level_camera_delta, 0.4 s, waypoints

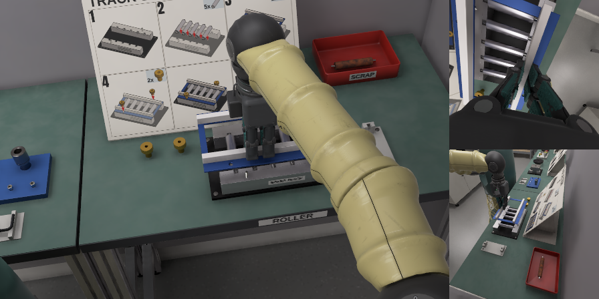R 10 743 669, 0 100 0, 13 0 -99, 12. Camera 1700, -5 74 67, 100 7 0

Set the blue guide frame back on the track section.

R527517506501500500494
